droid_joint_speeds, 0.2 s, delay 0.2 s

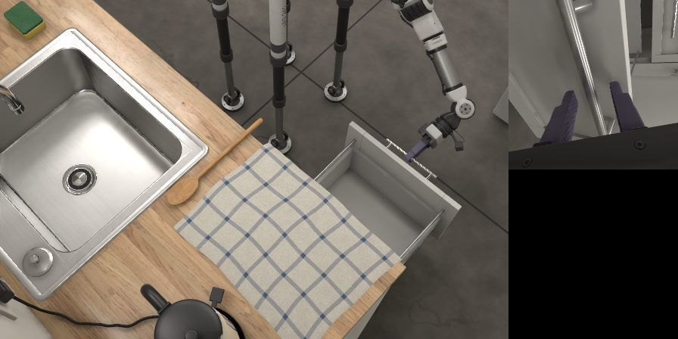R joints -74 43 112 73 62 70 18, 605 -62 406, -13 -90 -41, 1 -42 91, 40. Torso joints 477. Camera 912 -970 2177, -33 27 -90, 71 70 -4

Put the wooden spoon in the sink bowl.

[-0.28, 0.26, 0.07, 0.54, -0.04, 0.00, -0.30, 0.64, 0.000]
